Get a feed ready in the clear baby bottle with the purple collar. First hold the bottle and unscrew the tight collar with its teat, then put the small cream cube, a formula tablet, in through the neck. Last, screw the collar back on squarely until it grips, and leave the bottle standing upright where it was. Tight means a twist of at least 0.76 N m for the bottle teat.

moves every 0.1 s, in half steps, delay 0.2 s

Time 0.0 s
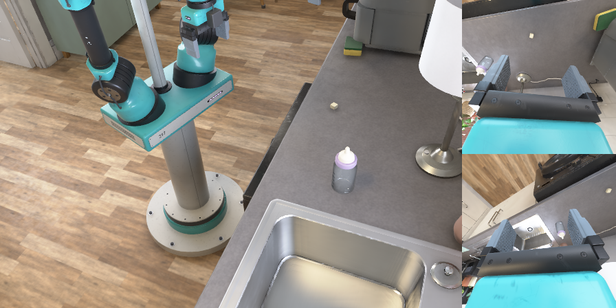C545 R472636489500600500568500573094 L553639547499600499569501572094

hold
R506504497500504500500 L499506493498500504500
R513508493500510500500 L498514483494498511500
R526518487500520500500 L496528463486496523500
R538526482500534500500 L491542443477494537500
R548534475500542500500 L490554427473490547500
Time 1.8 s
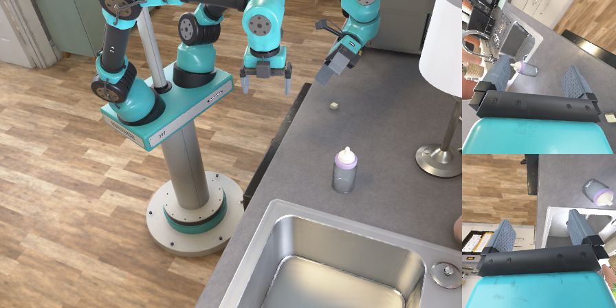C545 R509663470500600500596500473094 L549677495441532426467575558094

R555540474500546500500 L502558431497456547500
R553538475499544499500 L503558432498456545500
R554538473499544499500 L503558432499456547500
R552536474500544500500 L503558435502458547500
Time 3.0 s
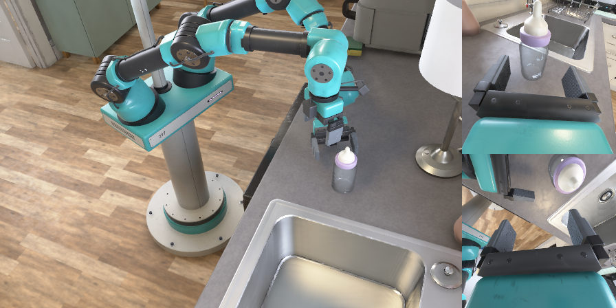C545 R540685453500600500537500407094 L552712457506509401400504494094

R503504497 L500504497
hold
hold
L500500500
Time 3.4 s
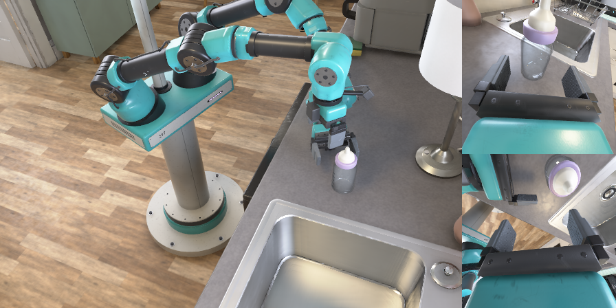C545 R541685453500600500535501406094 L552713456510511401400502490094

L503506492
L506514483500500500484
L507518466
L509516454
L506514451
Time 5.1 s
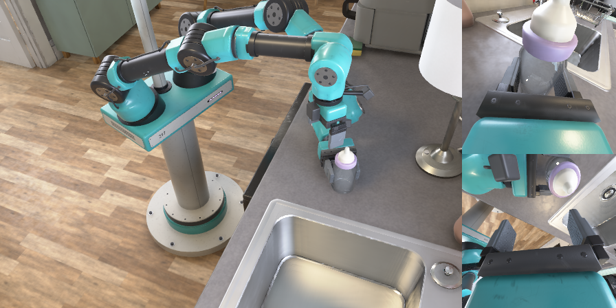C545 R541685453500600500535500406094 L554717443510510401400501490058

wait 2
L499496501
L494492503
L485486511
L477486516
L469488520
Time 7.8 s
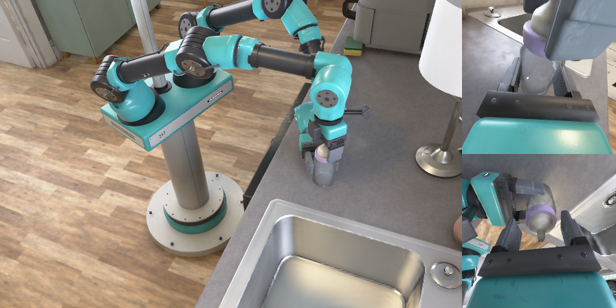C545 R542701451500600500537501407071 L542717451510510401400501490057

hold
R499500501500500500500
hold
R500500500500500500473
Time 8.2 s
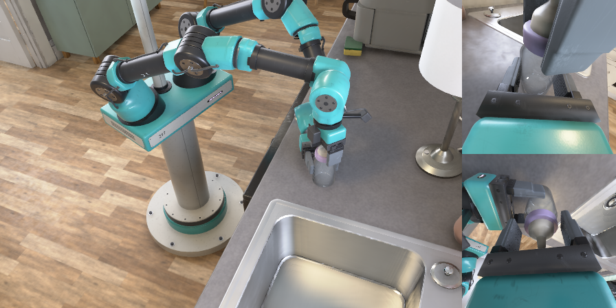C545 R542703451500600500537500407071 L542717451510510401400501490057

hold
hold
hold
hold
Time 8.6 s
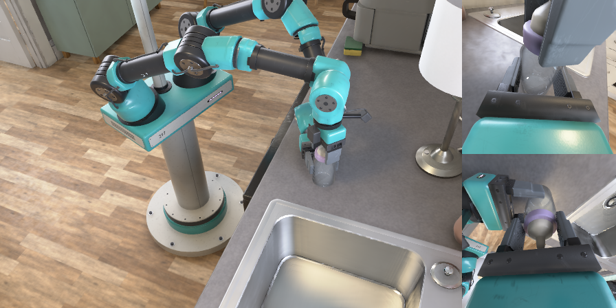C545 R542703451500600500537500407052 L542717452509509401400502491057

hold
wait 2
R501502501501484501500
R503502500501468501500
R500502500501446501500
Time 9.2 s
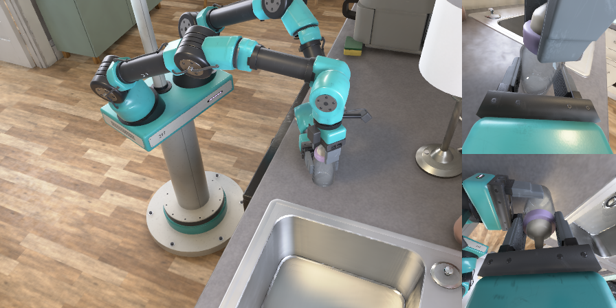C545 R542703451500600500539500408052 L542717452511509401401502489057

R499502501500428500500
R499502501500414500500
R499502501499404501500
R499502501500396500500
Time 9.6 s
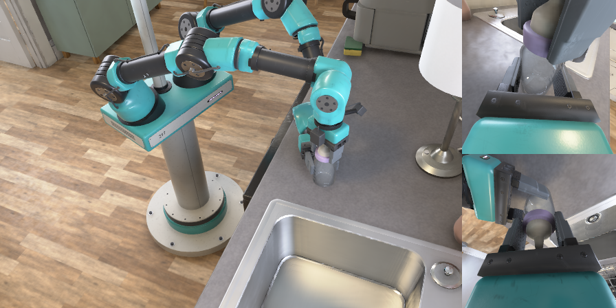C545 R543703451500600500575500433052 L542717452512510401401502488057

R499502501500396500500
R499502501500396500500
R501502501500394500500
R501502501500396500500
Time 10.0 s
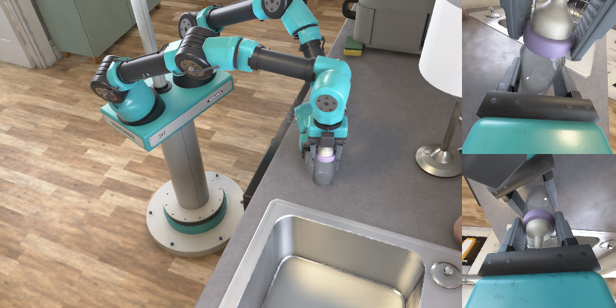C545 R543703452500600499600500505052 L542717452510510401400501490057

R501500501500396500500
R500502500500396500500
R500502500501396499500
R500502500501396499500
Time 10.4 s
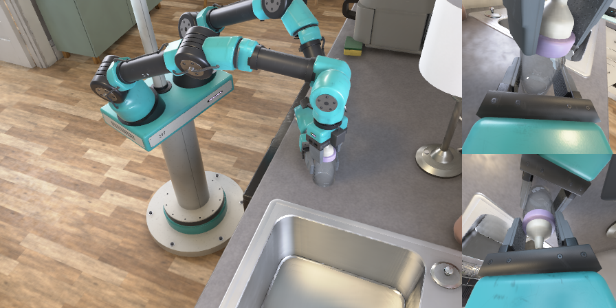C545 R542703452500600499574501567052 L542717452510510401400501490057

R501502501500396500500
R501502501500396500500
R503502503500396500500
R503502503501396501500
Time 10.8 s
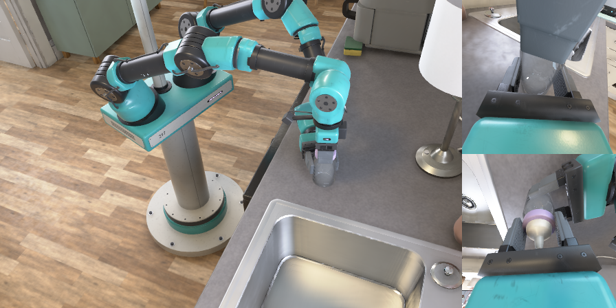C545 R541702452500600499496501600052 L542717452510510401400501490057

R503502503501396501500
R503502503503396500500
R503502503503396500500
R501502504503396500500
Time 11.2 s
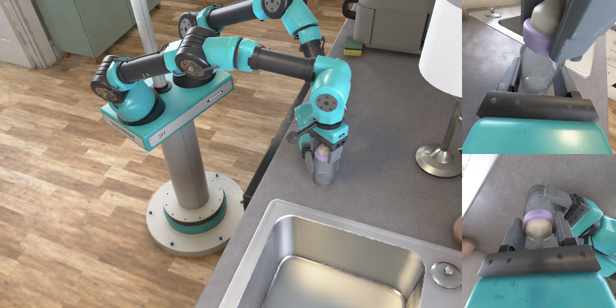C545 R541702452500600499427501569052 L542717452510510401400501490057

R501502504500396500500
R501502504501396501500
R500502503501398501500
R500502503501394501500
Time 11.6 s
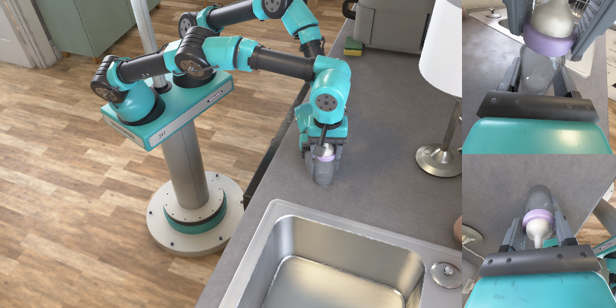C545 R541702452500600499400500507052 L542717452510509401400501490057

R500502503501396501500
R500502503501410501500 L500502497503500500500
R500500503501426501500
R500494503500456500500
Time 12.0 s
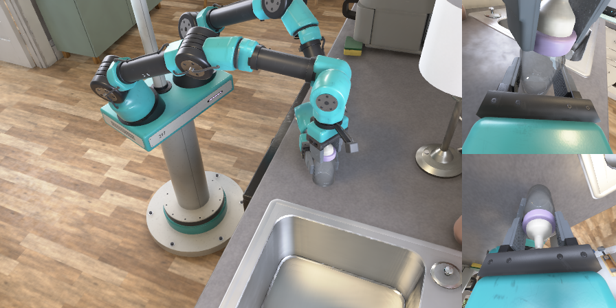C545 R541702451500600500428500430052 L542717452510510401400501490057

R500482503500484500500
R500464503
R501452501 L500504497
R501452501
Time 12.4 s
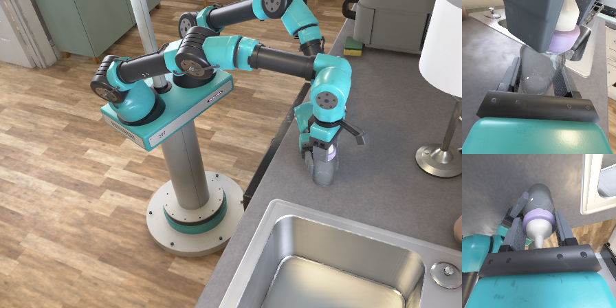C545 R541699451500600500444500417052 L542717452510510401400501490057

R500462500
R500478500
hold
hold
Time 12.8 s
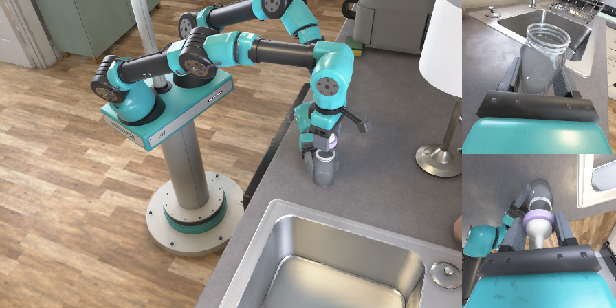C545 R541690451500600500443500418052 L542717451510510401400501490057

hold
L500500500500500500500
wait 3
R487500495 L500500500500500500525
R469500490500502500500
R443498482500504500500
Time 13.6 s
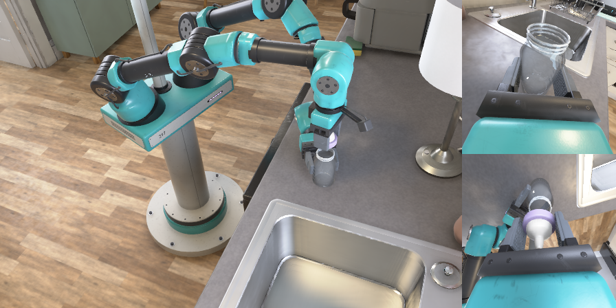C545 R541691451500600500443500418052 L542717451510510401400501490060

R420500475500506500500 L500500503
R405500468501508499500 L496498517
R404500469501506499500 L496496539
R406498472500506500500 L498490572
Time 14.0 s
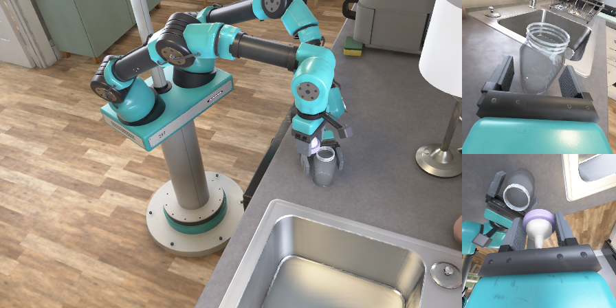C545 R525691446500600500440500420052 L542717453510510401400501490082

R415496475500506500500 L503484601500502500464
R427498477500506500500 L512476614501504499500
R441498483 L522472613499508496500
R464500490500502503500 L529472596498524491500
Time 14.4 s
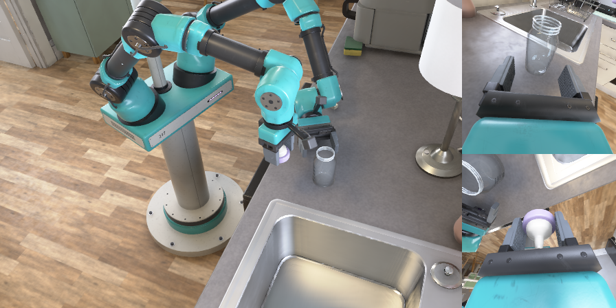C545 R506690440501600500436500423052 L543713473509510401400502491070

R478500493 L529474585499540484500
R490500495500502500500 L528482572505546482500
L525490569509550481500
L526500566519550482500
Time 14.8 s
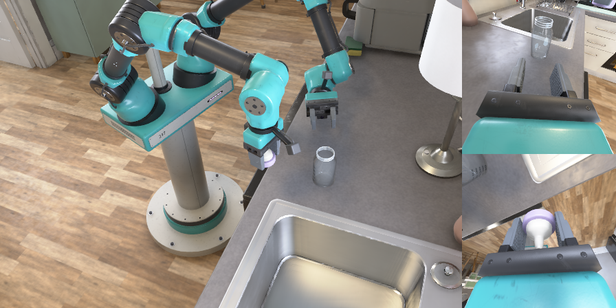C545 R500690439500600500435500424052 L548708492485511402402512516046

L527504570529550481500
L528510572536546480500
L531516572545540481500
L530520571549534479500
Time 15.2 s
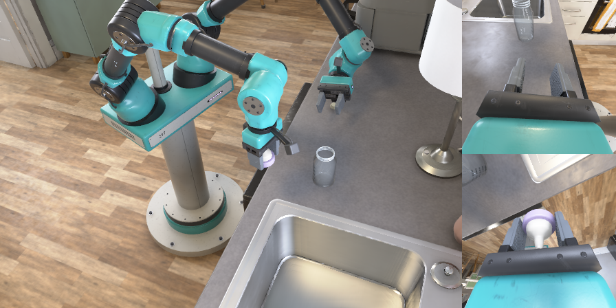C545 R500690439500600500435500424052 L554709507455532417416517552046

R499500501 L528524569550528478500
L527528565545520481500
R500500500 L523530558533512486500
L518530543522508491500
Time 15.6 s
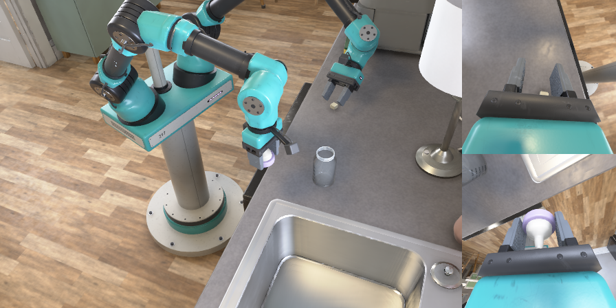C545 R500690439500600500435500424052 L560713521447563443431506572046

L512526525512504495500
L504518510
L501508504
hold
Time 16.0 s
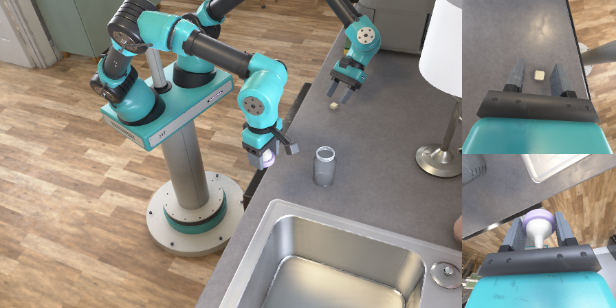C545 R500690439500600500435500424052 L562719528448570452434502575046

hold
hold
L497502500
L492506500500500500490
L489514500
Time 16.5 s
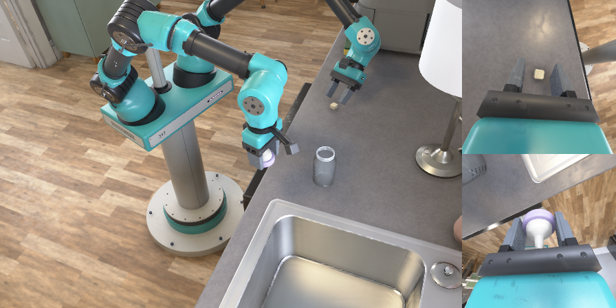C545 R500690439500600500435500424052 L562719528448570452434502575046

L489522500
L490524501
L493520501
L499514501
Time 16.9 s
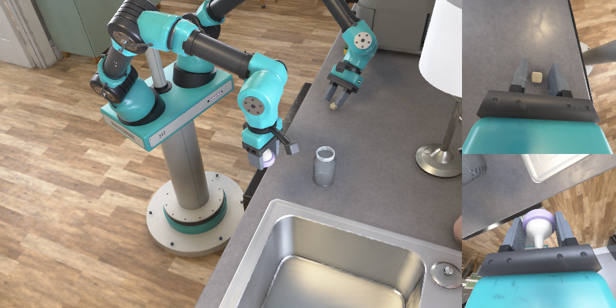C545 R500690439500600500435500424052 L560723528448570452434502575036

L500508500
hold
L500500500500500500482
hold
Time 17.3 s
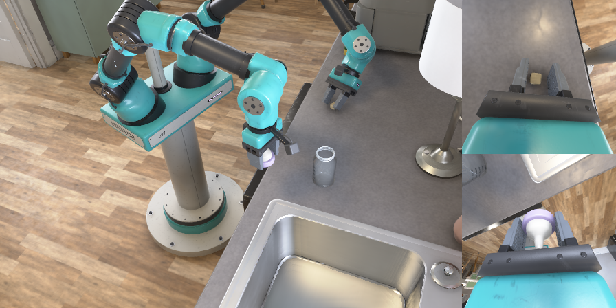C545 R500690439500600500435500424052 L560725528448570452434502575036

hold
hold
L500500500500500500497
hold
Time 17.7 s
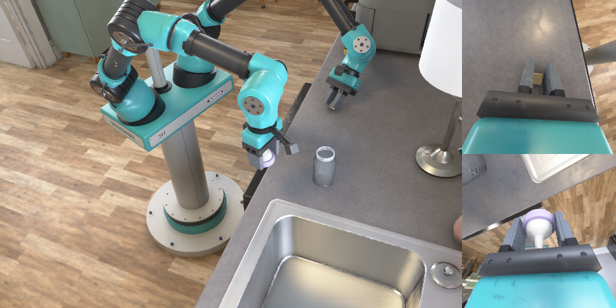C545 R500690439500600500435500424052 L560725528448570452434502575020

hold
L500488497
L499472493
L495452477
L490438457501498499500
L486432434501496499500
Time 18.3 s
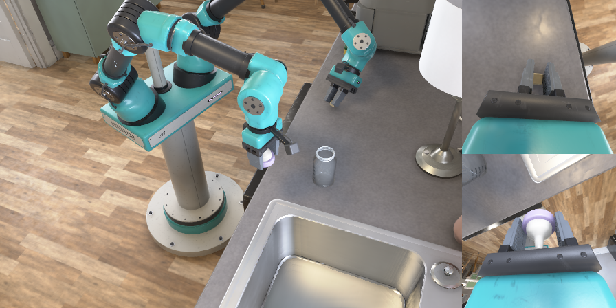C545 R500690439500600500435500424052 L559719526448570452434502575020

L484434417501494499500
L483440404503490497500
L482448400503486497500
L480456396501484499500
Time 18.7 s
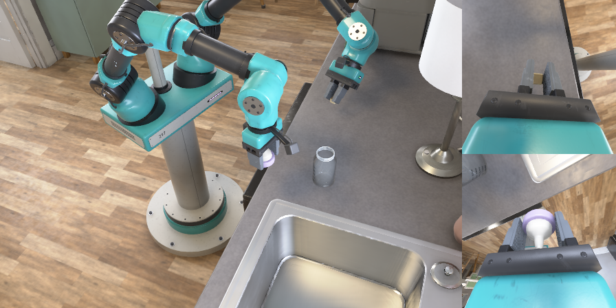C545 R500690439500600500435500424052 L556705509451572451430502572020

L478458390500484500500
L478458390497484500500
L478458387497484500500
L479464394496486501500
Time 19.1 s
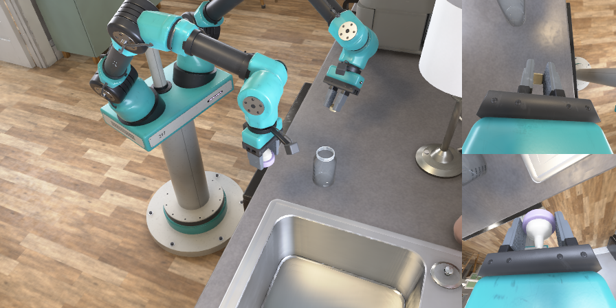C545 R500690439500600500435500424052 L551695486458573446422502563020

L479472400497488503500
L482482416497490503500
L482492433
L488498457497498500500
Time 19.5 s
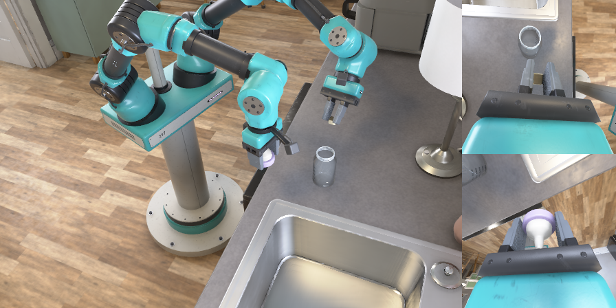C545 R500690439500600500435500424052 L547689464462571441417501556020

L493502471
hold
L500502497
hold
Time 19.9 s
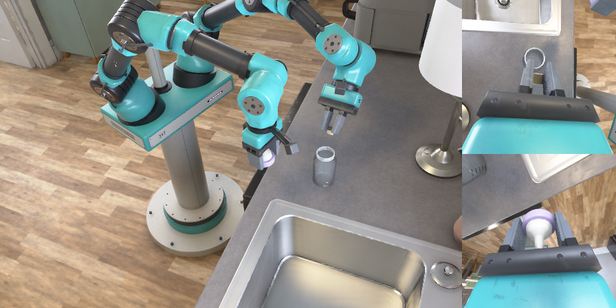C545 R500690439500600500435500424052 L545689458462571440417502555020

hold
L495502491
L489504483
L483510467
L482516460
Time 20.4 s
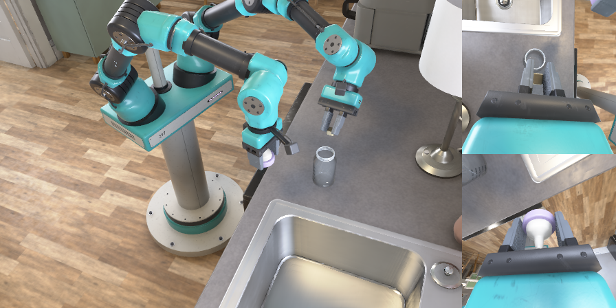C545 R500690439500600500435500424052 L544689456462571440417502555020

L482526465
L488526478
L493522490
L497514497500500500515
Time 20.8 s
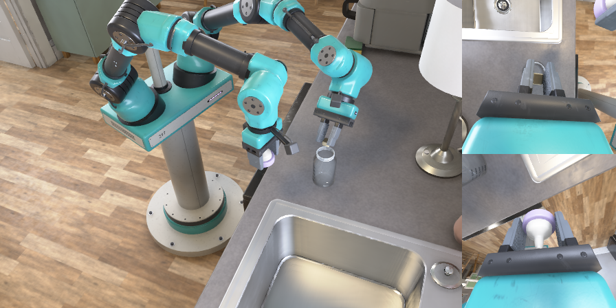C545 R500690439500600500435500424052 L541694449462571440417502555020

L500508500
hold
hold
hold
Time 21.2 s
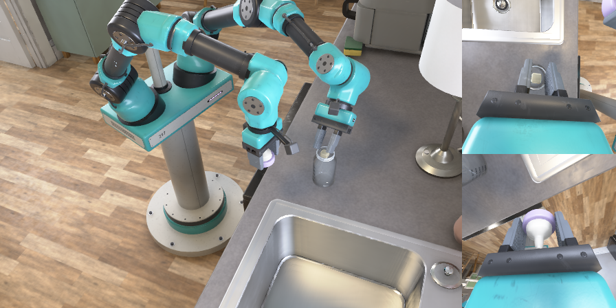C545 R500690439500600500435500424052 L540696448462571440417502555034

hold
hold
L499496517499500501540
L496492534494502505540
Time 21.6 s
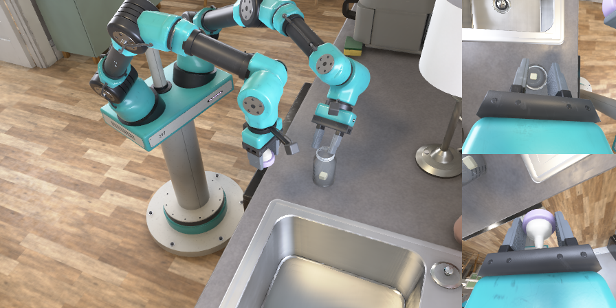C545 R500690439500600500435500424052 L540696448462571440417502555035

L492486548480508516540
L489490551465514527539
L492496551453508532500
L492504545448498532500
